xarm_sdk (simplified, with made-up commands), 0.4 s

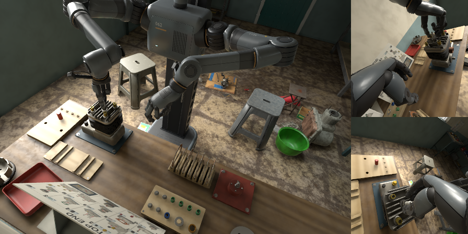R 536 -112 217, 21 17 -96, -74 -61 -27, 21, tips 17 28 124, 25 65 124, 6 66 125, -13 41 66. L 505 144 243, 0 0 -100, -83 56 0, 47, tips 17 -15 124, 26 -78 125, 6 -78 125, -13 -40 66. Base. Camera 1014 399 832, -65 -24 -72, -43 90 9
right.set_servo_cartesian([535.8, -111.7, 217.4, -164.4, -0.1, -50.3])
right.set_gripper_position(187)
right.move_thumb(16.6, 27.9, 123.8)
right.move_index(25.2, 65.1, 124.4)
right.move_middle(5.6, 66.0, 124.8)
right.move_ring(-13.1, 40.6, 66.5)
left.set_servo_cartesian([505.3, 143.9, 243.0, 179.9, -0.1, -124.4])
left.set_gripper_position(418)
left.move_thumb(16.5, -14.7, 123.6)
left.move_index(26.4, -78.5, 124.9)
left.move_middle(5.6, -78.4, 124.8)
left.move_ring(-13.1, -40.1, 66.2)
base.move(0.0, 0.0, 0.0)

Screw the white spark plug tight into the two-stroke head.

right.set_servo_cartesian([536.1, -110.2, 216.2, -164.4, 0.0, -50.3])
right.set_gripper_position(87)
right.move_thumb(16.7, 33.9, 123.8)
right.move_index(25.2, 61.1, 124.4)
right.move_middle(5.6, 59.4, 124.8)
right.move_ring(-13.3, 40.6, 66.6)
left.set_servo_cartesian([505.2, 143.9, 242.9, 179.9, -0.1, -124.4])
left.set_gripper_position(420)
left.move_thumb(16.4, -14.9, 123.6)
left.move_index(26.3, -79.2, 125.0)
left.move_middle(5.6, -78.7, 124.8)
left.move_ring(-13.4, -40.0, 65.5)
base.move(-0.1, 0.0, 0.0)
